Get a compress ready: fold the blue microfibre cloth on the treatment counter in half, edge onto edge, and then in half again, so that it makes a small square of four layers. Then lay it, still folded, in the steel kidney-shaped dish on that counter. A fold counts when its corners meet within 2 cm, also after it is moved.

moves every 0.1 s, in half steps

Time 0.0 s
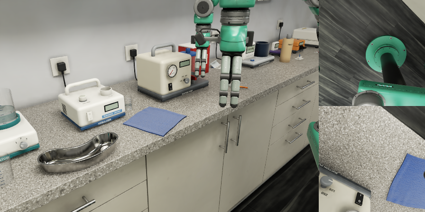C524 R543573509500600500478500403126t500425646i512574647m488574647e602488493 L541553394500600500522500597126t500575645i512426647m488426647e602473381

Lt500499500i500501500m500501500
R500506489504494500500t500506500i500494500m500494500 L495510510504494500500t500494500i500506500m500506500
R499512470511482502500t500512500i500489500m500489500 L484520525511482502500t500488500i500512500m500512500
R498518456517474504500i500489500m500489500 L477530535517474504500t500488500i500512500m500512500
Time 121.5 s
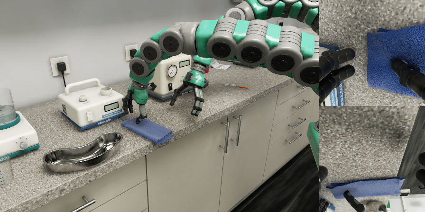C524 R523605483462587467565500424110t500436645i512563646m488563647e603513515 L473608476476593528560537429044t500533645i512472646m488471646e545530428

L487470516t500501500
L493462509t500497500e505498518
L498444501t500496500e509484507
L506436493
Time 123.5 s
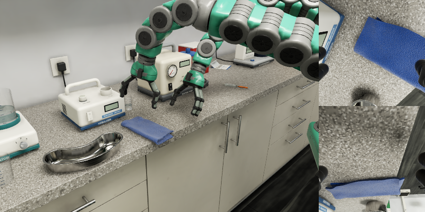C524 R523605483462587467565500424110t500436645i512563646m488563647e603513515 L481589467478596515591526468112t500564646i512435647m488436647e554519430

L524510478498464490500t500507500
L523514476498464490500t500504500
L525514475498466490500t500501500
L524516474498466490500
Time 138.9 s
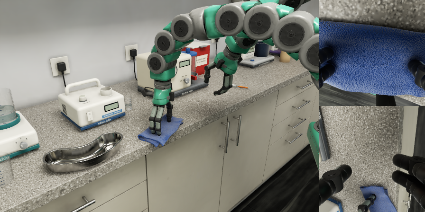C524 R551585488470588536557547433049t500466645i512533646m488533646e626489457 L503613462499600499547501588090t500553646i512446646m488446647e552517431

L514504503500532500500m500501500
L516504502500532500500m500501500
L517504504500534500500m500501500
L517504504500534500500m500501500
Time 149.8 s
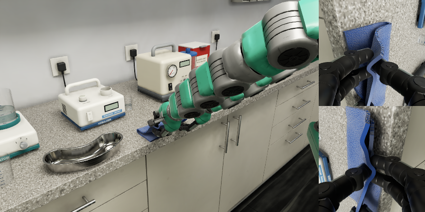C524 R517610458444567549550574456000t500492646i512506648m488504647e607527416 L498607445461568562464426558000t500508646i512494648m488495647e559520367

R514524486504500505500 L507518491508500503500
R510516492 L504512494505500502500
R503506497501500502500
hold
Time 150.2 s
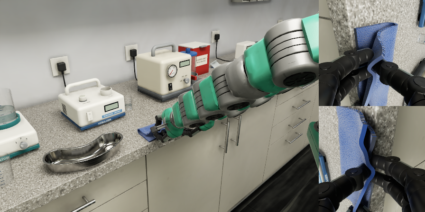C524 R519613456443565550549576457000t500492646i512506648m488504647e610532412 L499610444460564565466424555000t500508646i512494648m488495647e558526361

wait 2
Ri500479489
R502500499t500517490i500487492m500489493
Rt500500497i500502497m500504498
R503502497t500488499i500513499m500515500
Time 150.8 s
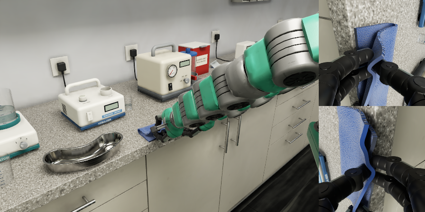C524 R519614456442564550548576457000t500491645i512508646m488506646e610532412 L499610444460565565466424555000t500508646i512494648m488495647e558526361

Rt500486500i500514500m500516500
Rt500486501i500514501m500515501
R501500497t500494500i500506500m500507500
Rt500499500m500502500
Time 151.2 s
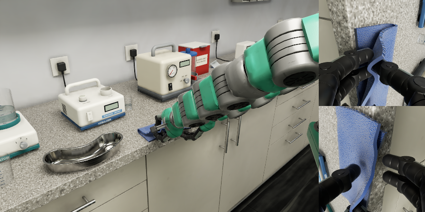C524 R520614456443564550548576457026t500478645i512521647m488521647e610532411 L498610444460565565466424555000t500508646i512494648m488495647e558525361

Ri500499500
Rm500499500
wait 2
L493494509
L484488519
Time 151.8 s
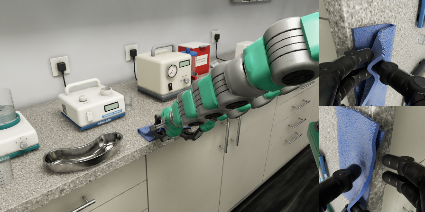C524 R520614456443564550548576457024t500479645i512520647m488520646e610532411 L498609446460565565466424555000t500508646i512494648m488495647e558525362

L481488522
L483494517
L493504505
L502514495
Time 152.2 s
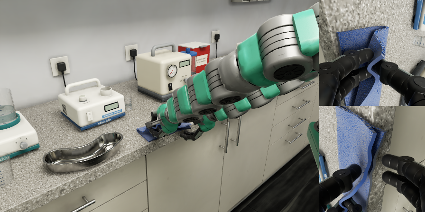C524 R520614456443564550548576457024t500479645i512520647m488520646e610532411 L495609448460565565466424555000t500508646i512494648m488495647e556524366

L507518491
L507518491
L504512494
hold
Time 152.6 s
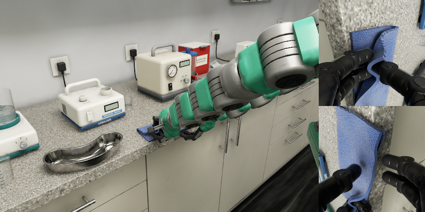C524 R520614456443564550548576457024t500479645i512520647m488520646e610532411 L496612447460564565466424554000t500508646i512494648m488495647e556527363

hold
hold
R504494494t500494500i500506500m500506500 L499498498t500478487i500518490m500515491
R509488490t500489500i500512500m500511500 L499496498t500495495i500502496m500500497
R514482486t500484500i500516500m500516500 L500494500t500514499i500484499m500484500
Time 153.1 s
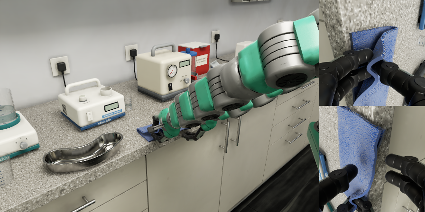C524 R521613455442564550548576457033t500474645i512524647m488524647e612531411 L496611446460565565466424555000t500508646i512494647m488494646e556527363

R516478487t500487500i500514500m500514500 L500494500t500520500i500483499m500478500
R524476491499502496500m500509500 L501494497t500524501i500477500m500477501
R532476499495502493500 L503494492t500513500i500486500m500486500
R537480507493500492500 L508496488t500505500i500488501m500489501
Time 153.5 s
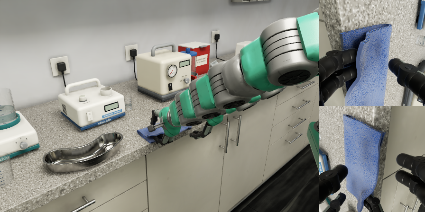C524 R527607453444567549550574455059t500462645i512538647m488537647e616525411 L497610445460565565466424555037t500530645i512476645m488475646e557525363

R539482513492500490500 L511498485i500490501m500491501
R539484513494502490500 L512496482i500491501m500493501
R535484512494502490500 L515492479m500499500
R530486510495502491500 L518490474500500500500i500501500m500503500
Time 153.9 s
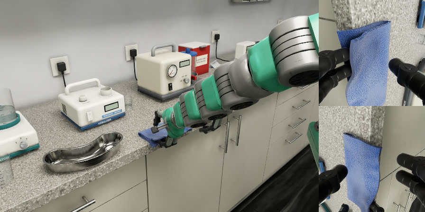C524 R534604456449573545555568451060t500461645i512538647m488538647e619515417 L500608441459564565466424555045t500529646i512467647m488468647e560525359

R525490510495500493500 L520486469i500504500
R520492507496500495500 L520480469
R515494505 L517476472i500503500
R508496503499502496500 L510484481
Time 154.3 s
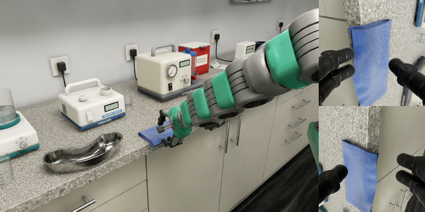C524 R538603457451576544557565450060t500461645i512538647m488538647e621511421 L503604435459564565466423554041t500529646i512471647m488471647e565521354

R503498501499500498500
hold
hold
R502496510496500500500t500497500i500502500m500503500 L500496506492512501500t500503500i500497500m500497500
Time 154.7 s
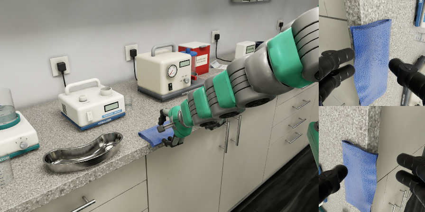C524 R538602457452576543557565449060t500461645i512538647m488538647e621510421 L504604435460565565466424555041t500529646i512472647m488471647e566520353

R502492521489500498500t500491500i500508500m500508500 L501490513484524502500t500509500i500492500m500492500
R503490529484500498500t500486500i500513500m500514500 L499488515478530504500t500514500i500486500m500486500
R502490533484500498500t500483500i500517500m500517500 L499490515478530504500t500517500i500483500m500483500
R502490533482500498500t500485500i500519500m500519500 L499490515480530503500t500517500i500482500m500482500
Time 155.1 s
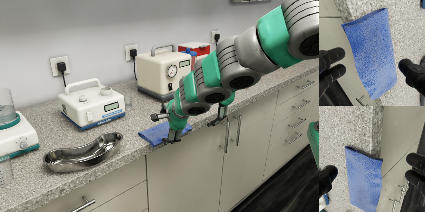C524 R539600463453581534558558443089t500446646i512552647m488553647e620504432 L504602438471573562481433572070t500544646i512457647m488457647e563513362

R502488533482498498500t500489500 L498490516480530503500t500512500e484478543
R501488532482498498500t500492500 L500492517480530503500e485480544
R501488532482498498500 L498490516478530504500e486480548
R502486533482500498500 L500490517477530502500
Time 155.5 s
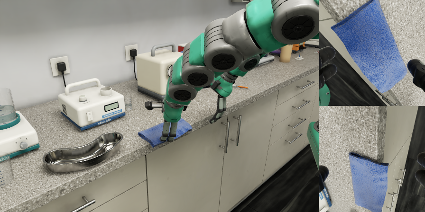C524 R540598469454586523560549436109t500437646i512563647m488563647e619497449 L504600441482582555500444583089t500553646i512448647m488448647e561509372

R502486533481500496500 L499490515477530502500
R500490532481498496500 L499492515480530503500
R497494531482498498500 L502496516480530503500
R494496528484500498500 L498498516480530503500
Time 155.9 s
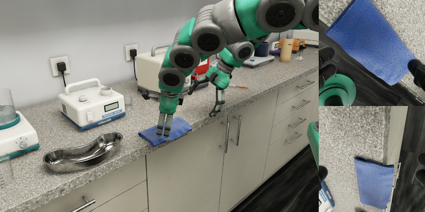C524 R539596476455589511561539431110t500436646i512563647m488563647e619493468 L504599444491589545520458588089t500554646i512448647m488447647e558505383

R489498528483500496500 L498500518480530503500
R487502527481498496500e486504576 L499500520480530503500
R484506525482498498500e486510574 L499500524478530504500
R480508525482500498500 L501506525477530502500
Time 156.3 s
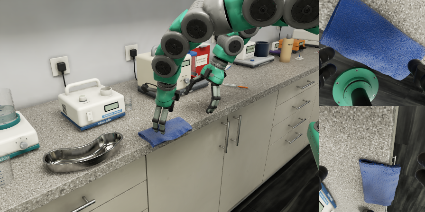C524 R537596480457590501562530428110t500436646i512563647m488563647e616494484 L504599447496594534538470588089t500554646i512448647m488447647e556505395

R474508523482500498500 L499508524478530504500
R473510523482498498500 L500512523480530503500
R472512522482498498500 L499510526480530503500
R473514519482500498500 L499510526480528503500
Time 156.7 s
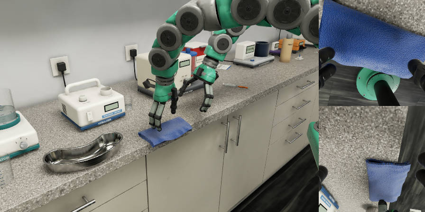C524 R531599485459590487563518425110t500436646i512563647m488563647e612499499 L504601453500598518559486579089t500554646i512448647m488447647e554506409

R472514522482500498500 L500514523478530504500
R472512522482498498500 L500516522478530504500
R471512520482498498500 L500514522480528503500
R471512520484500498500 L499520520484524502500
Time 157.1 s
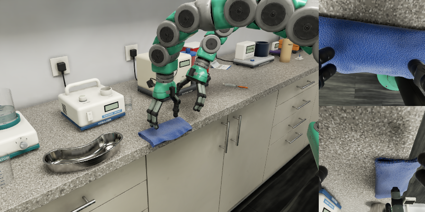C524 R525601489461589475564507424110t500436646i512563647m488563647e607507512 L504604457499600503575498567089t500554646i512448647m488447647e554510422

R475512518487500499500 L499530515487516501500
R482512514489500498500 L500536506494508500500
R484506513489500500500 L501534502
L500522500
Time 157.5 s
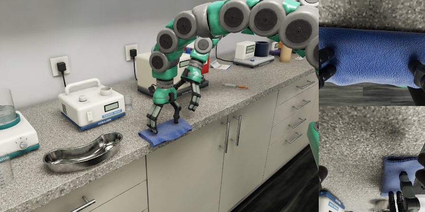C524 R521603492462587468564500423110t500436646i512563647m488563647e604514519 L504611458499600499578501562089t500554646i512448647m488447647e553514428

hold
hold
hold
L500502500
hold
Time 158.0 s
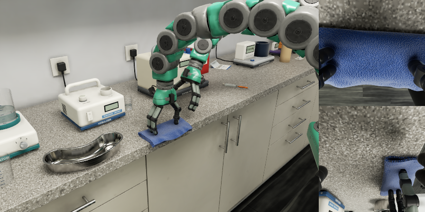C524 R521603492462587468564500423110t500436646i512563647m488563647e604514519 L504612458499600499578501563089t500554646i512448647m488447647e553515428

hold
L500502500
Lt500501500
hold
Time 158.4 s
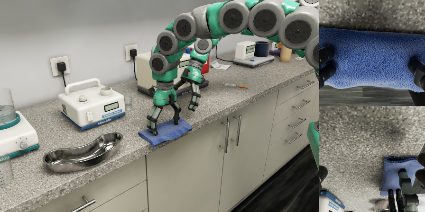C524 R521603492462587468564500423110t500436646i512563647m488563647e604514519 L504612458499600499578501563089t500554646i512448647m488447647e553515428

L497502499500494500500
L491502499500480500500i500499500
L487502499500470500500
L485502499500466500500t500501499
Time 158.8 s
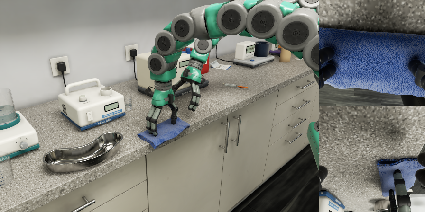C524 R521603492462587468564500423110t500436646i512563647m488563647e604514519 L502612458499600499568501574090t500554646i512447647m488447647e552516428

L485504499500464500500
L485504499500464500500
L485502501501466502500m500499500
L485502501501466502500
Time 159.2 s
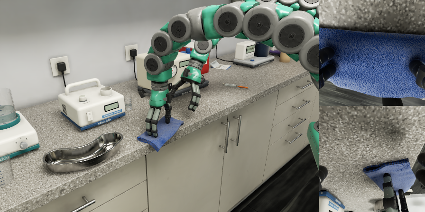C524 R521603492462587468564500423110t500436646i512563647m488563647e604514519 L500612458499600499547501588090t500555645i512447647m488447647e550517428

L485504499500466500500t500500501
L485504499500466500500
L485504499500466500500i500498500
L487506499500464500500
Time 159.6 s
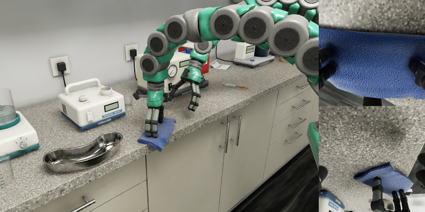C524 R521603492462587468564500423110t500436646i512563647m488563647e604514519 L496613458499600499524501597090t500554646i512447647m488447647e547519429

L487504499500466500500
L487504501498466501500
L485504501498466501500
L485504499500464500500
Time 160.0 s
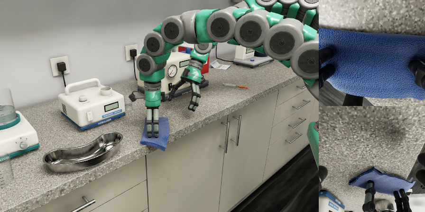C524 R521603492462587468564500423110t500436646i512563647m488563647e604514519 L493612458500600499499501600090t500554646i512447647m488447647e545521429

L484504498500464500500
L487504499500466500500
L487504499500466500500
L485504499500466500500
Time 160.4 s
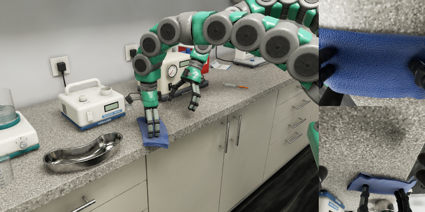C524 R521603492462587468564500423110t500436646i512563647m488563647e604514519 L490612458500600499474501597090t500554646i512447647m488446647e543523429

L485506499498466501500
L487506499498464501500
L487504499500464500500
L487504499500466500500m500501500
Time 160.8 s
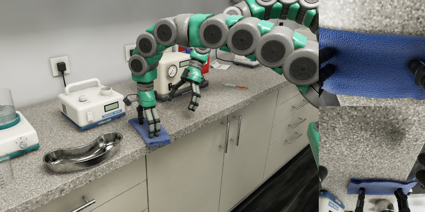C524 R521603492462587468564500423110t500436646i512563647m488563647e604514519 L487613458500600499451501587090t500554646i512447647m488446647e541525429

L485504499500466500500t500501499
L485504501500466500500
L487504501500472500500
hold
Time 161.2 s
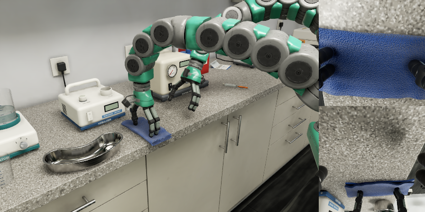C524 R521603492462587468564500423110t500436646i512563647m488563647e604514519 L485612458500600499434501575090t500554645i512446647m488446646e538527430

hold
hold
L502490499503500501500t500495501i500505500m500506500
L505476496503500503500t500489501i500511500m500512500
L506466493506500504500t500489500i500512500m500512500
